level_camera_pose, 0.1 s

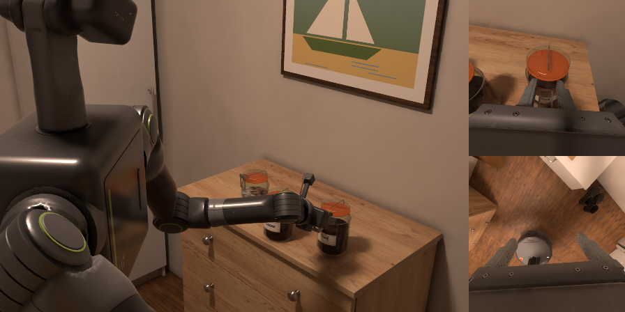R 311 668 470, 0 100 0, -6 0 -100, 110. L 253 713 1265, 59 50 63, 73 0 -68, 34. Camera 836, 0 38 92, 100 0 0
R578667367500600500494500400110 L563678566559550563573500432034

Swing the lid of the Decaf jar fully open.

hold
